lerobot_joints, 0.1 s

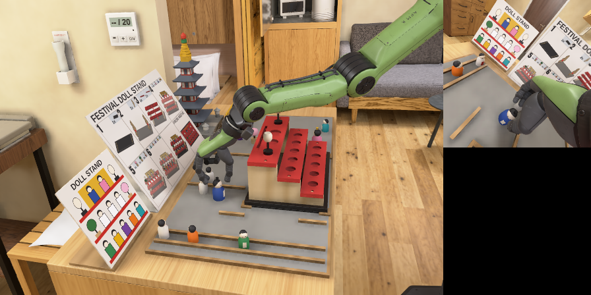R joints 39 28 48 -63 34, 618 -491 73, -7 0 -100, 66 -75 -5, 40, tips 15 19 125, 24 74 126, 6 74 125, -10 40 66. Torso joints 853. Base. Camera 1131 213 592, -54 -71 -45, -77 63 -7
{"j1.pos": 39.3, "j2.pos": 27.5, "j3.pos": 48.4, "j4.pos": -63.2, "j5.pos": 34.4, "grip.pos": 41, "thumb_x.pos": 15.0, "thumb_y.pos": 19.3, "thumb_z.pos": 124.6, "index_x.pos": 23.7, "index_y.pos": 74.2, "index_z.pos": 125.6, "middle_x.pos": 6.1, "middle_y.pos": 74.0, "middle_z.pos": 125.3, "ring_x.pos": -10.0, "ring_y.pos": 40.2, "ring_z.pos": 66.4, "t1.pos": 852.6, "forward.pos": 0.0, "left.pos": 0.0, "turn_left.pos": 0.0}

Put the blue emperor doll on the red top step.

{"j1.pos": 39.3, "j2.pos": 27.5, "j3.pos": 47.8, "j4.pos": -62.5, "j5.pos": 34.8, "grip.pos": 41, "thumb_x.pos": 15.1, "thumb_y.pos": 19.8, "thumb_z.pos": 124.2, "index_x.pos": 23.6, "index_y.pos": 74.2, "index_z.pos": 125.6, "middle_x.pos": 6.1, "middle_y.pos": 74.2, "middle_z.pos": 125.3, "ring_x.pos": -10.0, "ring_y.pos": 40.2, "ring_z.pos": 66.6, "t1.pos": 852.6, "forward.pos": 0.0, "left.pos": 0.0, "turn_left.pos": 0.0}
